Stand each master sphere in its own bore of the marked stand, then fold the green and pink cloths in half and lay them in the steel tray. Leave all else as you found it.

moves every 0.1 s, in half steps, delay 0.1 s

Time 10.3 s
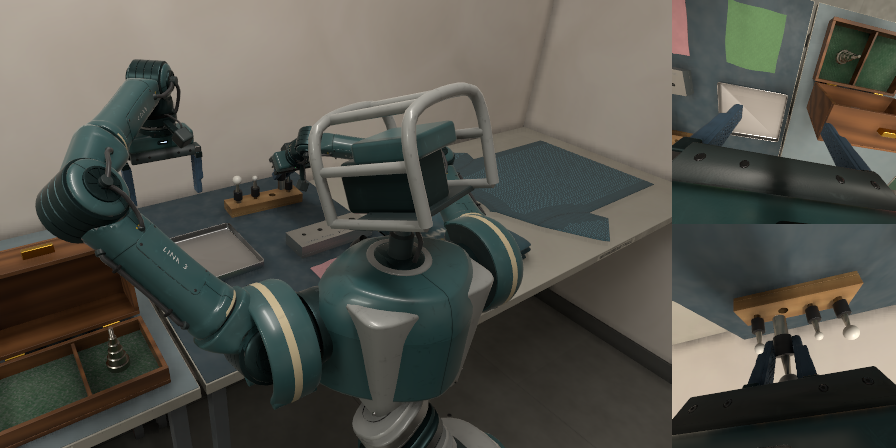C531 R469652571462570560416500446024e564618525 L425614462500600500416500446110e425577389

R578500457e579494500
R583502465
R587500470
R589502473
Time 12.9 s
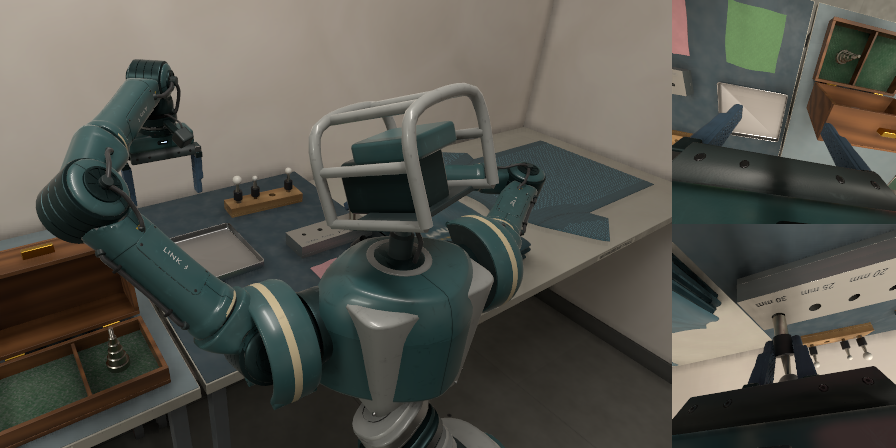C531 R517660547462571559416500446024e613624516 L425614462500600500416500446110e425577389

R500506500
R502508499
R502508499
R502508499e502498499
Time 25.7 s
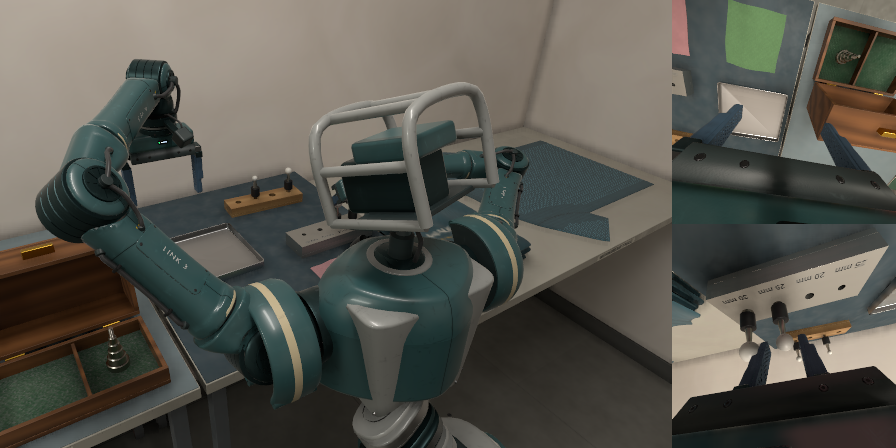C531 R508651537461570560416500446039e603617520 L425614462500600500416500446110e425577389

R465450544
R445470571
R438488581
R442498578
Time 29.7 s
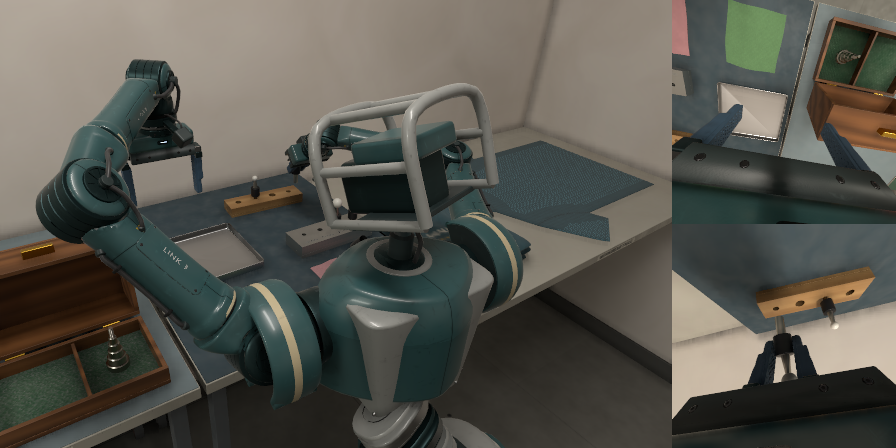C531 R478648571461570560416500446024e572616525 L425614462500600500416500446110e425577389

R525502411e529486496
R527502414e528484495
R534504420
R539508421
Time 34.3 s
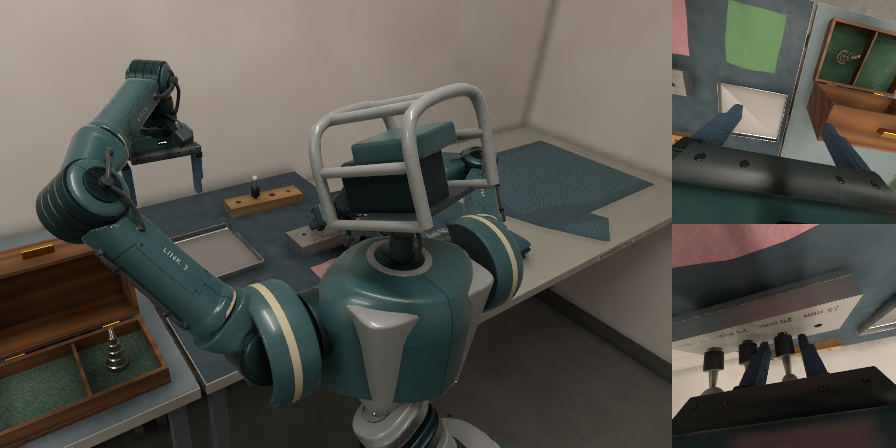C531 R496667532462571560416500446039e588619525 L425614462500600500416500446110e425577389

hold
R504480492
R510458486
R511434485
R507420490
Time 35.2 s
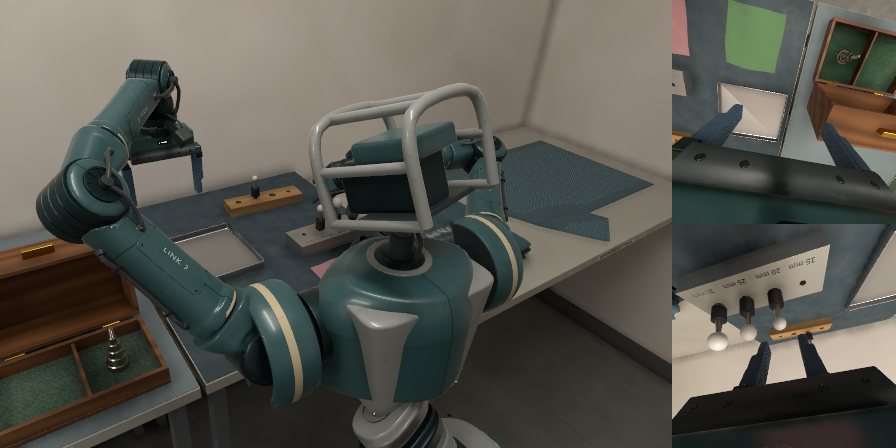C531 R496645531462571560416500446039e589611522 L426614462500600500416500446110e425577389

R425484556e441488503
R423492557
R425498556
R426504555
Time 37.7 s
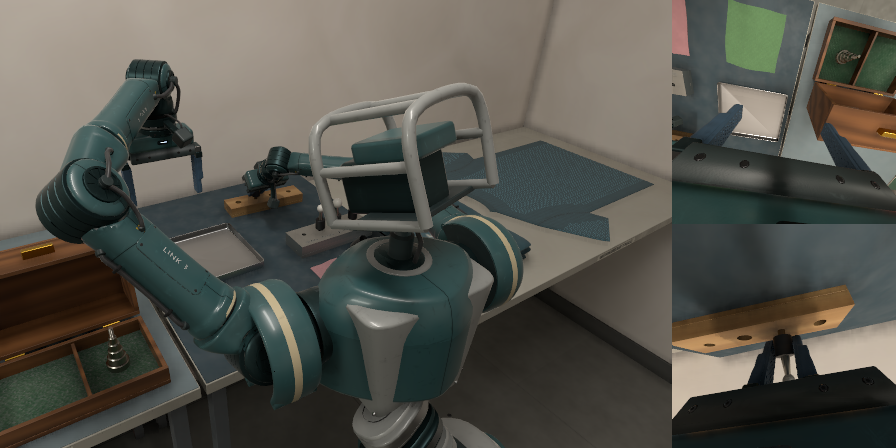C531 R449668575462570560416500446025e541626520 L425614462500600500416500446110e425577389

R501500502
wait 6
R501486502
R503470500
R503460500500500500500
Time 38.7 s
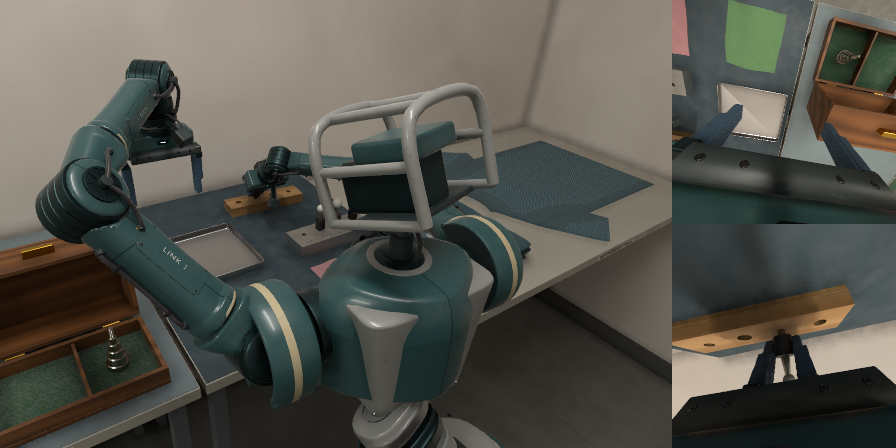C531 R449668575462571560416500446024e542626520 L425614462500600500416500446110e425577389

R502460499
R504458495
R507450485
R520448469
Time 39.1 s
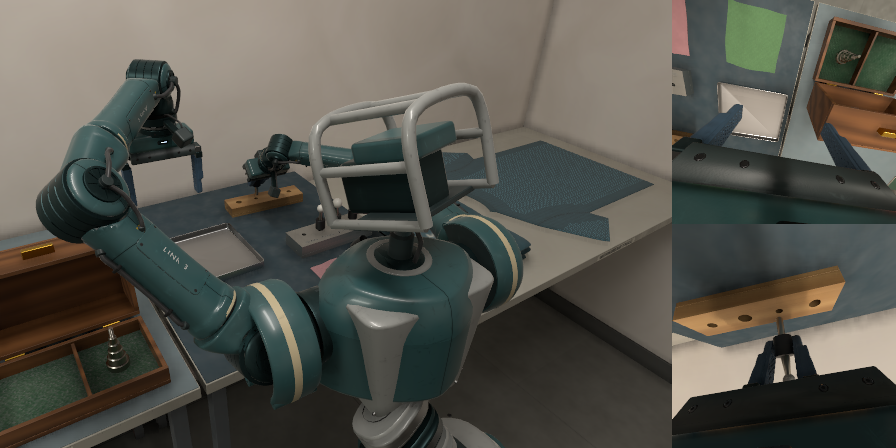C531 R450659575462571560416500446024e542622519 L425614462500600500416500446110e425577389

R535450453
R548464439
R555480432
R558494429
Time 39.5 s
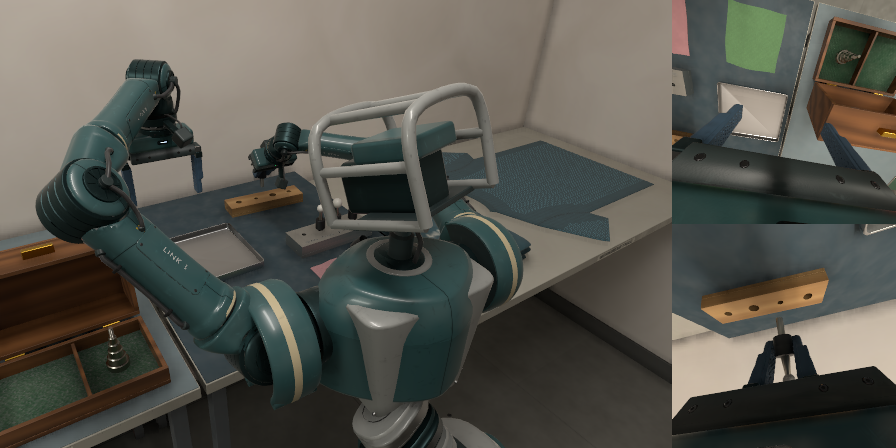C531 R456649566462570560416500446024e551615521 L425614462500600500416500446110e425577389

R559500431
R559504431
R558502429
R556502426
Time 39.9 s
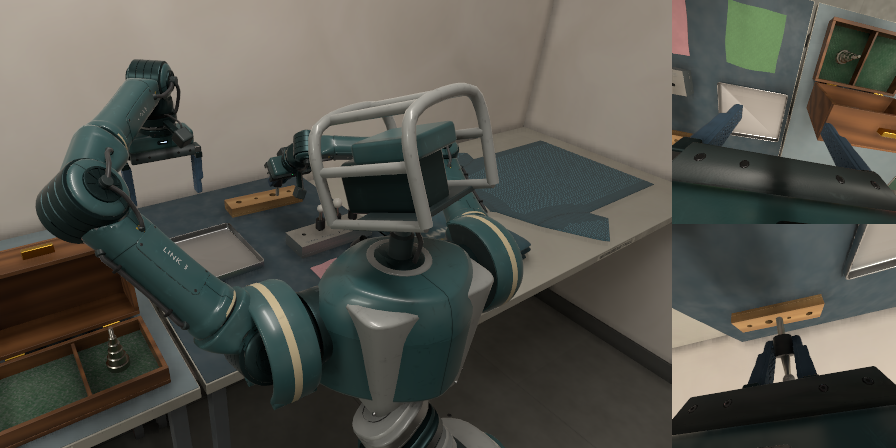C531 R468648551462570560416500446024e564612523 L425614462500600500416500446110e425577389

R553502426
R552512424
R550524425
R540536442
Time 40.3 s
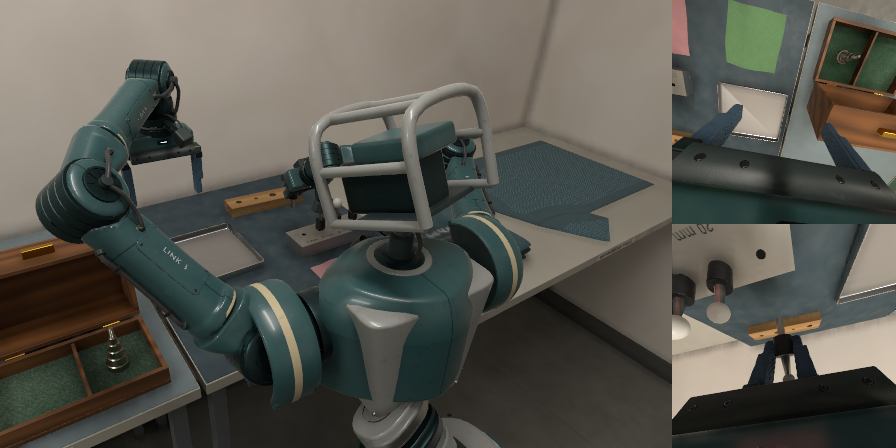C531 R479649535462570560416500446024e573611524 L425614462500600500416500446110e425577389

R527542461e510506503
R515542480
R507534490
R504520495
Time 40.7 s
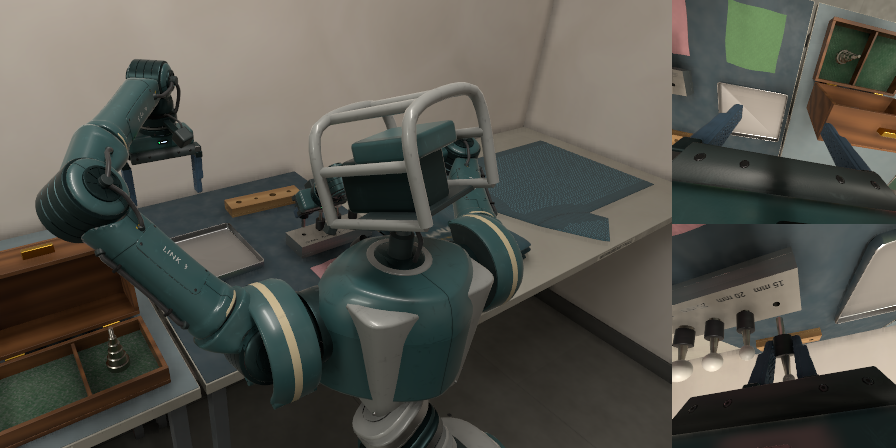C531 R486657526462571560416500446024e575612524 L425614462500600500416500446110e425577389

hold
R500500500
hold
hold
hold
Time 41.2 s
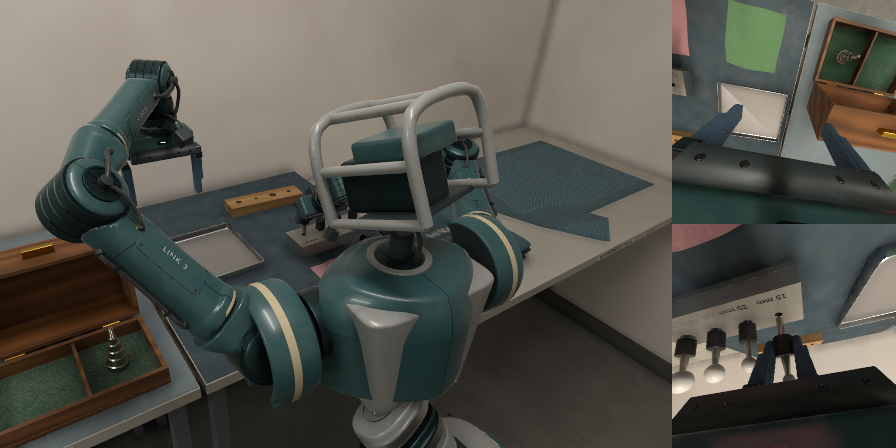C531 R486659526462571559416500446024e575613524 L425614462500600500416500446110e425577389

R502502499
R502504499
R502508499
R500508500
R500508500
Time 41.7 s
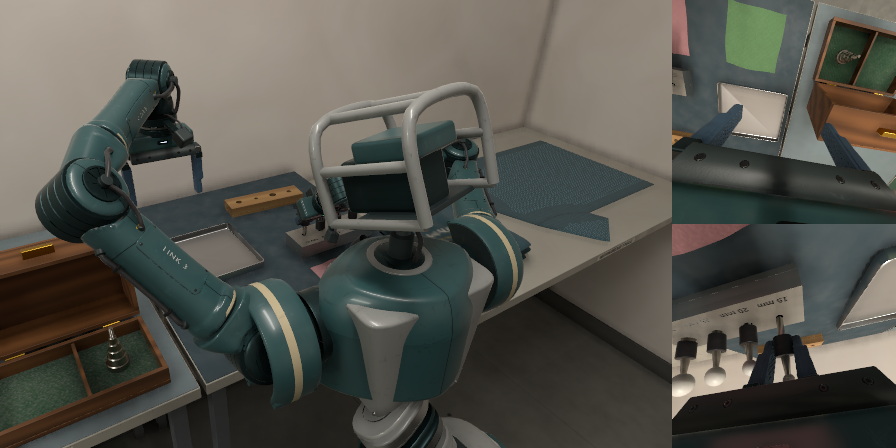C531 R486661526462571560416500446024e575614525 L425614462500600500416500446110e425577389

R500508500
R502510499
R500506500
hold
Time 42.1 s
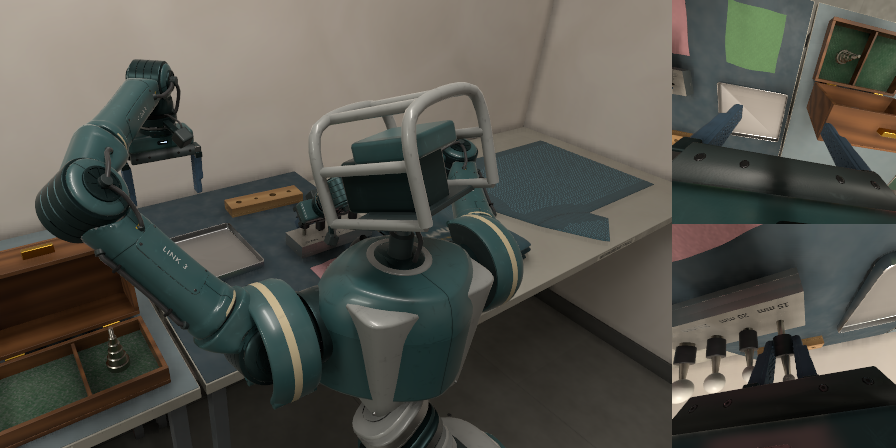C531 R486662526462571560416500446024e575615525 L425614462500600500416500446110e425577389

R500500500
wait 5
R500500497
hold
hold
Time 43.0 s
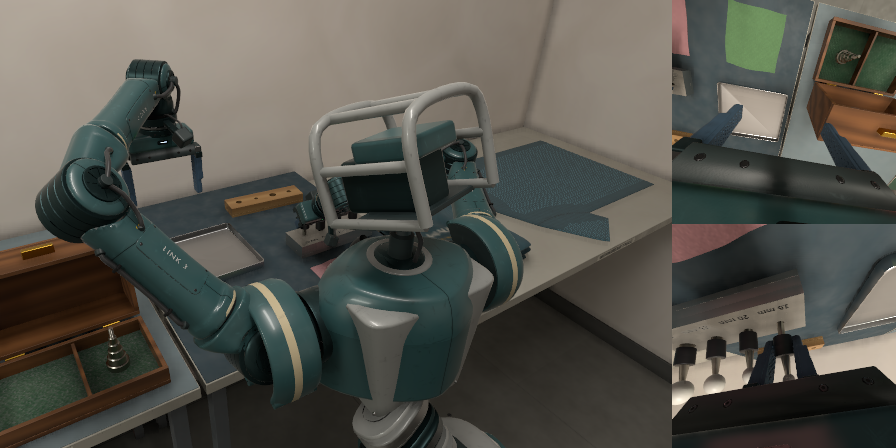C531 R486663526462571560416500446024e575615525 L425614462500600500416500446110e425577389

hold
R500506500
R499514498
R499514498
R500512500
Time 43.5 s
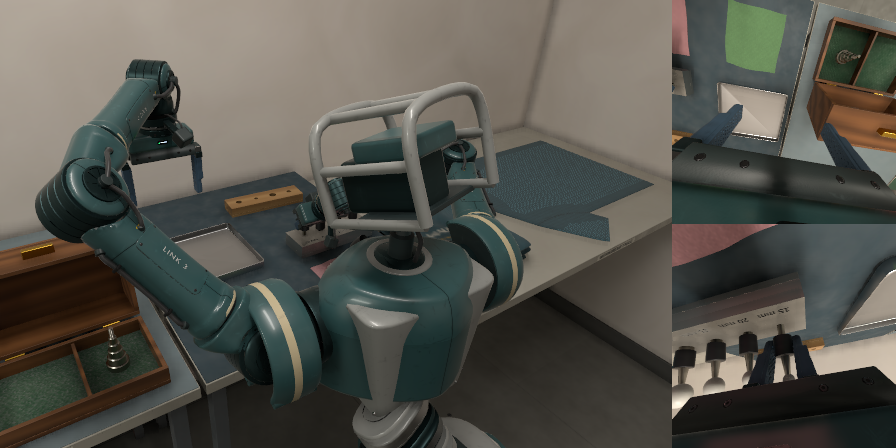C531 R486664525462571560416500446024e574616525 L425614462500600500416500446110e425577389

R502510499
R502508499
R502506499
R500506497
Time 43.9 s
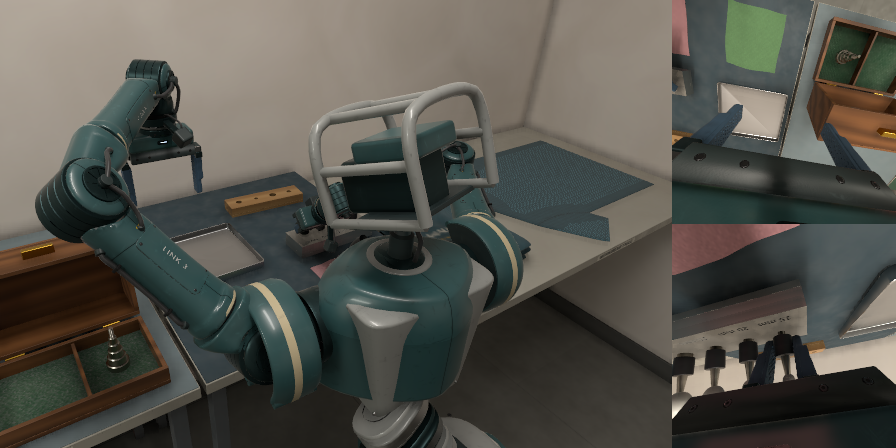C531 R486666525462570560416500446024e574617525 L425614462500600500416500446110e425577389

hold
hold
R502502499497500500507
R502500499497500500515
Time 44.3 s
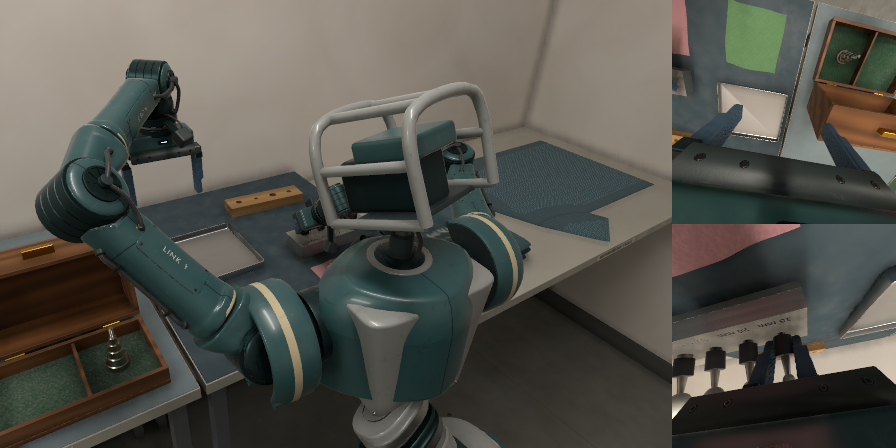C531 R486667525462570560416500446024e574617525 L425614462500600500416500446110e425577389

hold
hold
hold
hold
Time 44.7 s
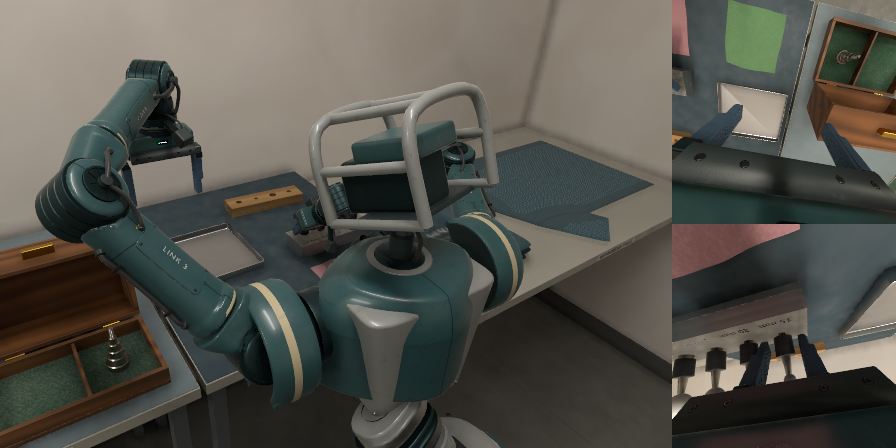C531 R486667525462571559416499446039e574617525 L425614462500600500416500446110e425577389

hold
hold
R500498500 L500498500
R500490500e500488500 L500490500e500492500
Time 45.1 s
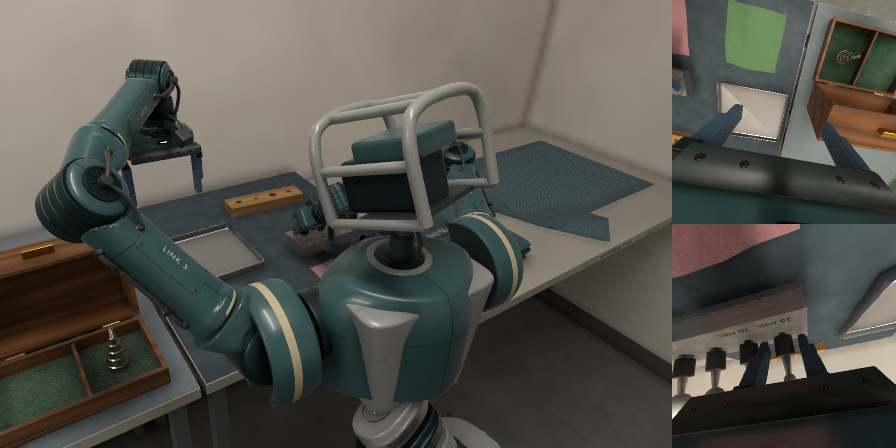C531 R486667525462571559416499446039e574617525 L425614462500600500416500446110e425577389

R500480500e500476500 L500480500e500480500
R500470500e500468500 L500470500e500468500
R500462500e500462500 L500462500e500460500
R500452500e500454500 L500452500e501454502
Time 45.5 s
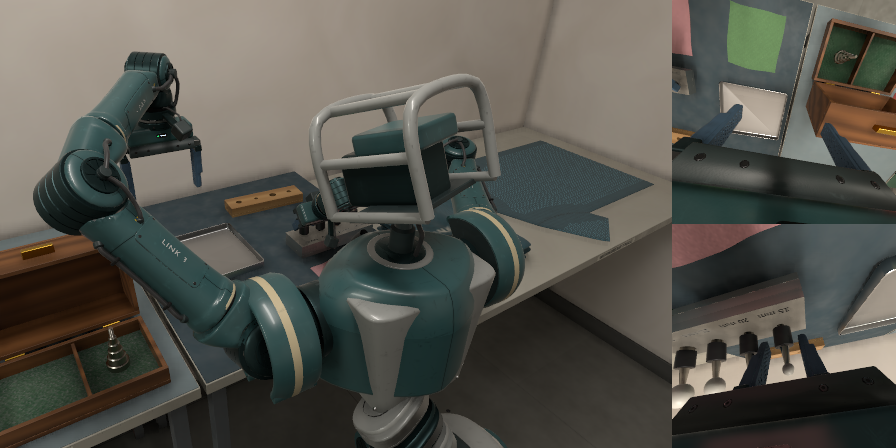C531 R486663525462571559416499446039e574613525 L425610462500600500416500446110e425573389

R500444500e502450499 L500444500e504452502
R500448500e502454499 L500448500e504456502
R500456500e500458500 L500456500e501460502
R500462500e500460500 L500462500e500460500
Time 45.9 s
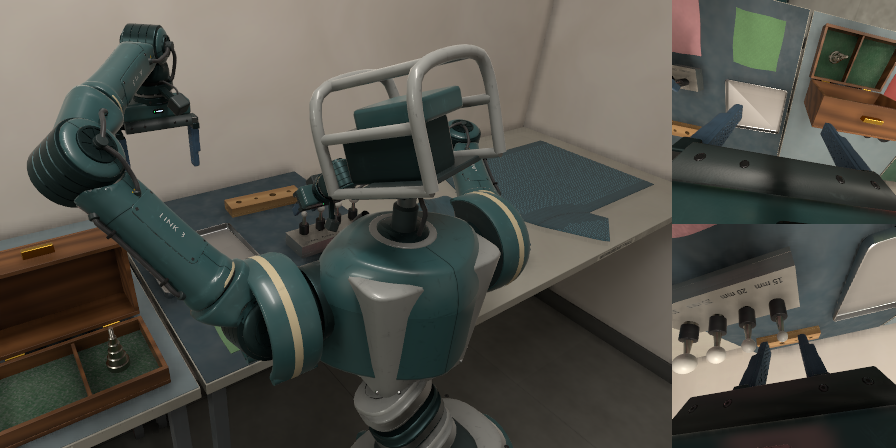C531 R486652525462571559416499446039e575603525 L425599462500600500416500446110e426563390

R500462500e500460500 L500462500e500460500
R500462500e500460500 L500460500e500460500
R500462500e500462500 L500462500e498460501
R500460500e500460500 L500460500e500460500
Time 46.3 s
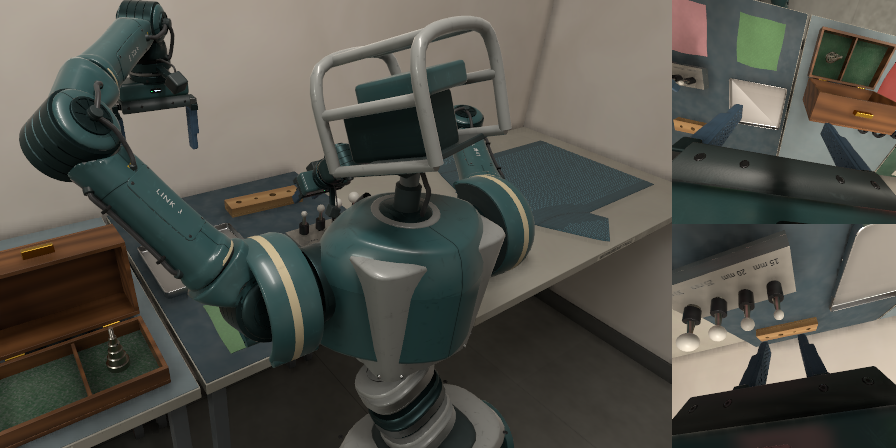C531 R486643525462571559416499446039e575594525 L425590462500600500416500446110e426555390

R500460500e500460500 L500460500e500460500
R500460500e500460500 L500460500e500460500
R500460500e500460500 L500460500e500460500
R500462500e500460500 L500462500e500460500
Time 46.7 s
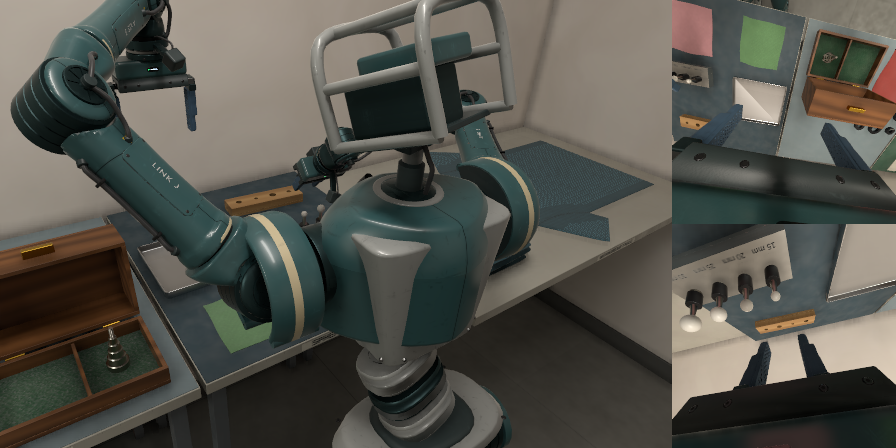C531 R486635525462571559416499446039e575586525 L425582462500600500416500446110e426546390

R500460500e500460500 L500460500e500460500
R500458500e500460500 L500460500e500460500
R500460500e500460500 L500460500e500460500
R500460500e500460500 L500460500e500460500
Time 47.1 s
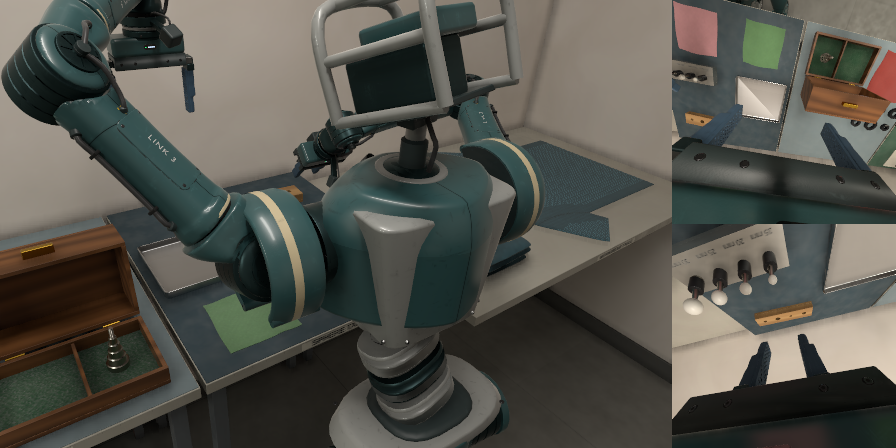C531 R486626525462571559416499446039e575577525 L425573462500600500416500446110e426538390

R500460500e500460500 L500460500e500460500
R500462500e500462500 L500462500e500460500
R500462500e498462501 L500462500e500460500
R500464500e498462501 L500464500e497460500
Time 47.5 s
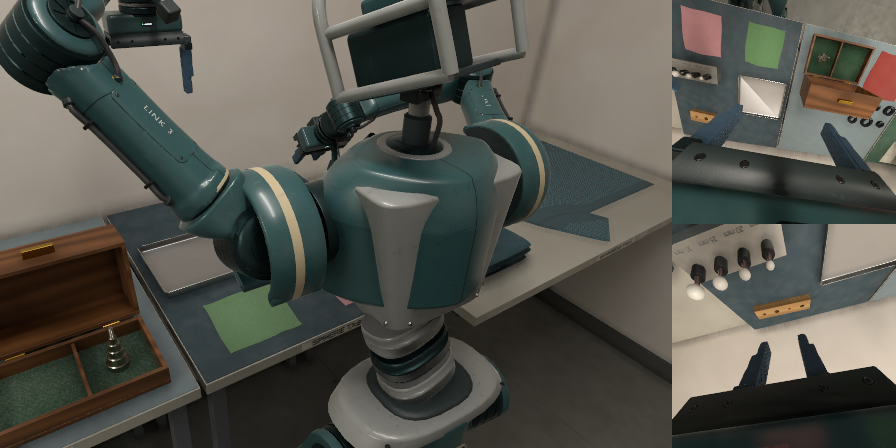C531 R486618525462571559416499446039e575569525 L425565462500600500416500446110e426529390

R500472500e498466501 L500472500e495464496
R500484500e498478501 L500484500e496476498
hold
hold
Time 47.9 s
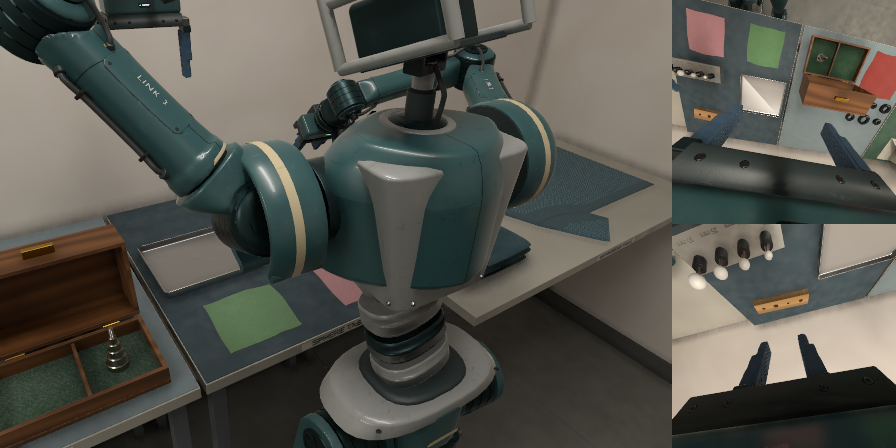C531 R486612525462571559416499446039e574562525 L425559462500600500416500446110e425522389

hold
hold
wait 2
L499498498500498500500
L497496495501494502500
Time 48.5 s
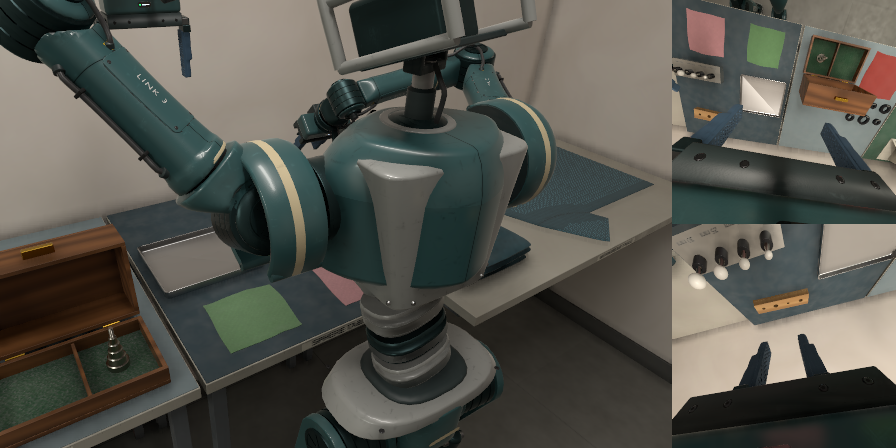C531 R486612525462571559416499446039e574562525 L425559462500600500416500446110e425522389

L490494490503490500500
L486490483504486502500
L482488478506482501500
L479486473507478503500e506498467
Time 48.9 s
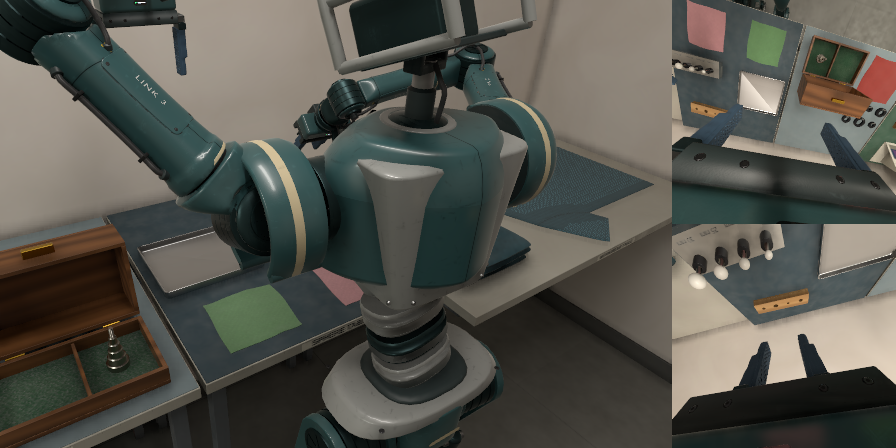C531 R486612525462571559416499446039e574562525 L424558460499600502420500441110e425522386

L475484469508472501500e508496460
L473484463508468501500e508500455
L471484459510466500500e507504451
L469484453512462499500e506508447
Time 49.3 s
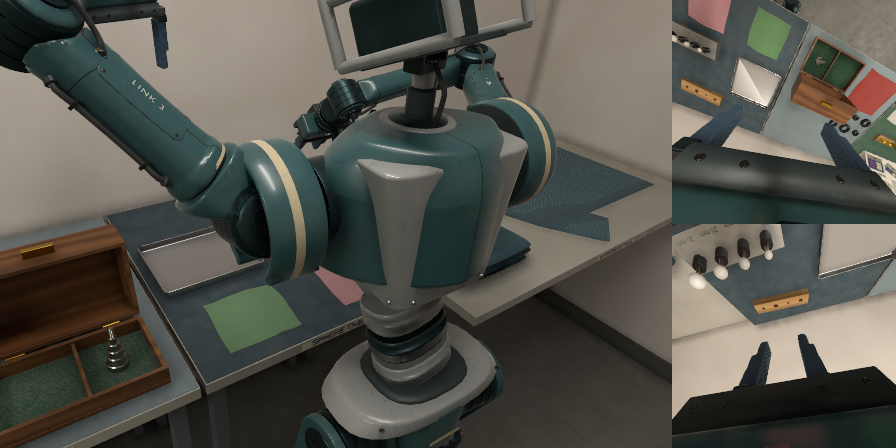C531 R486612525462571559416499446039e574562525 L419555454497600507433503426110e426522378

L469484449513458498500e507512441
L469488446514456495500e505518438
L471492445517454493500e505522438
L472496444517452490500e505528435
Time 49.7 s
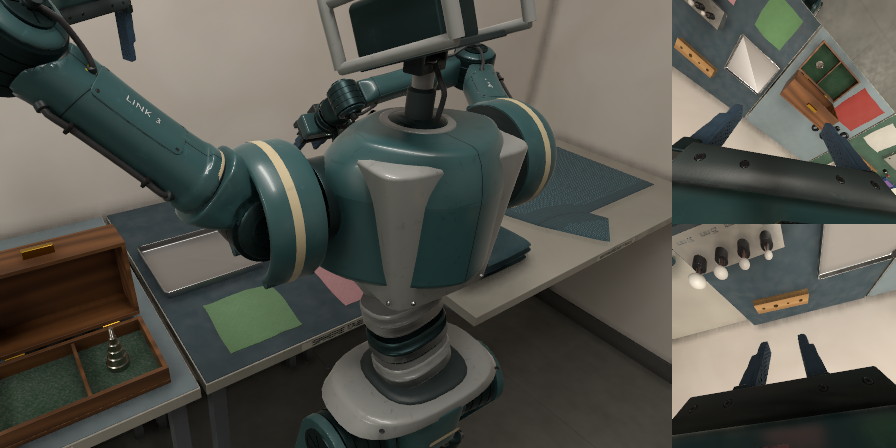C531 R486612525462571559416499446039e574562525 L412552443495599516458513410110e427525366

L474500443518452487500e505534438
L476504446518452484500e503540439
L478510449519452482500e500546441
L483516456518454480500e499550447
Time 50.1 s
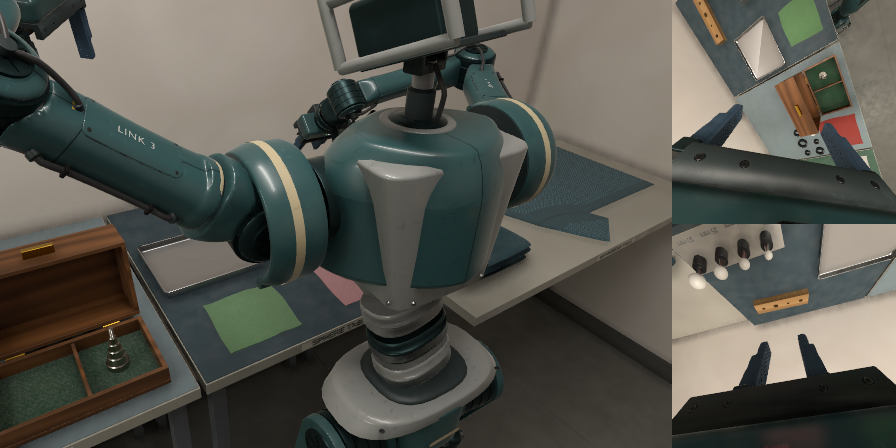C531 R486612525462571559416499446039e575562525 L406551431497596528493528404110e428532352

L488520462518456477500e495556452
L491524470519456474500e493562459
L495530479518460470500
L496544488514466468500
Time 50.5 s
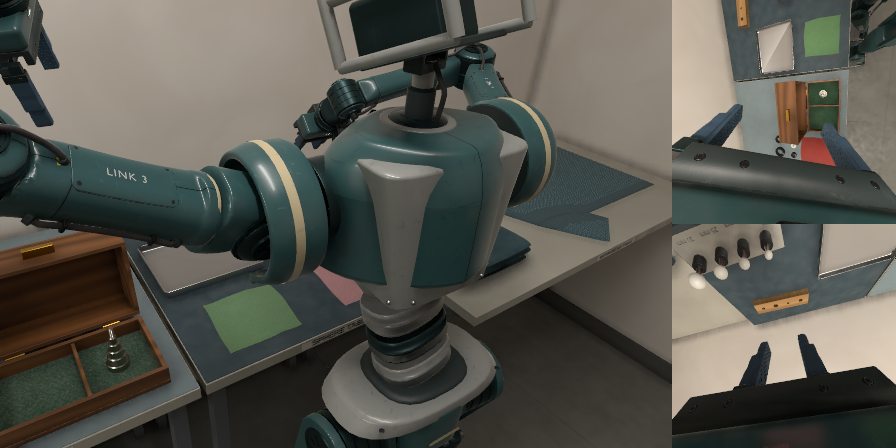C531 R486612525462571559416499446039e574562525 L403555423501591541530539413110e427544341

L496564501508474470500
L502578516504482470500e472570498
L511580529500490473500e465570513
L521576539496494473500e463566521
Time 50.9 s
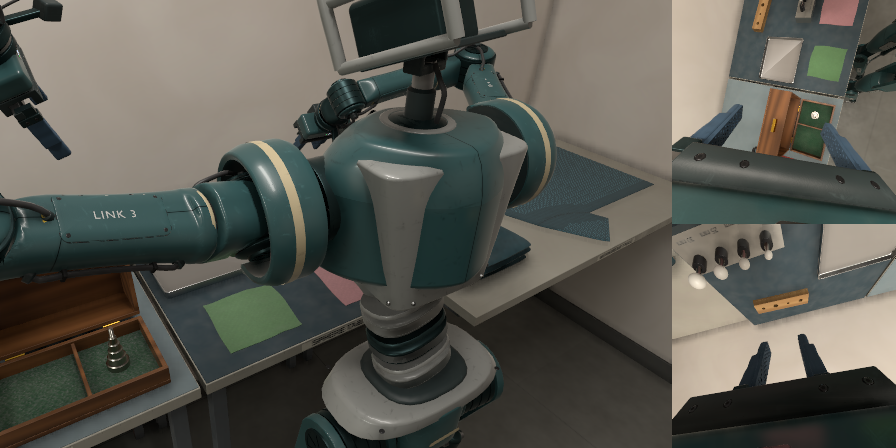C531 R486612525462571559416499446039e574562525 L402568423512586549556535425110e422560337

L531572547495496476500e463556531
L540564553495500479500e463554534
L549556556493504483500e462542544
L555550557491506487500
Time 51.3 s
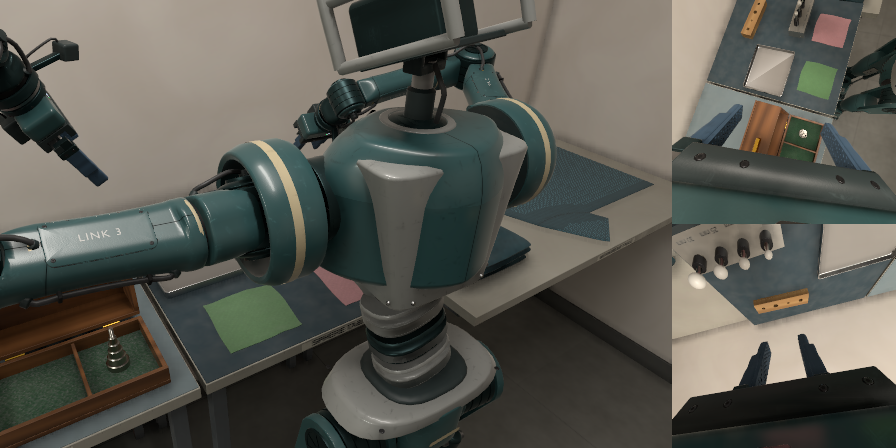C531 R486612525462571559416499446039e574562525 L409583433526584547563522426110e415572343

L558544554489506491500
Re502500499 L560540550488506494500e471516555
L561534545488508496500e475504555
Re499496498 L565530542486508500500e476492556
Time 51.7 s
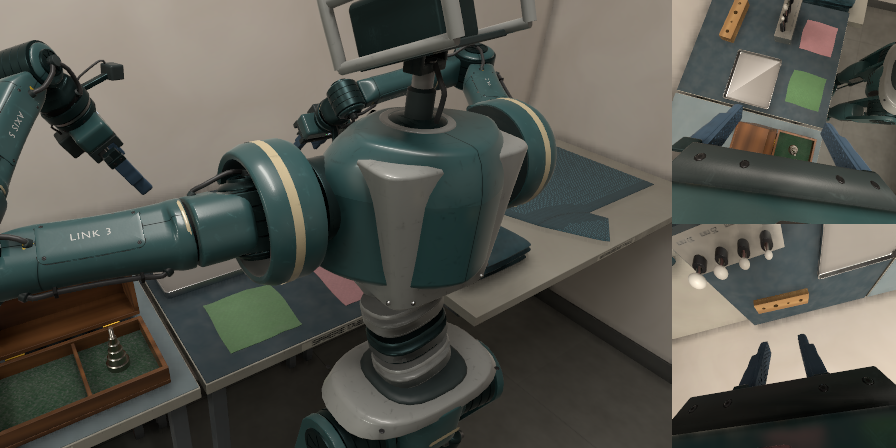C531 R486612525462571559416499446039e574562525 L421593444535585539561511422110e408578354

L562530535485508503500e479490554
L554526528487506506500e484484550
L549526521486506508500e488476548
L545522515487506509500e491470546
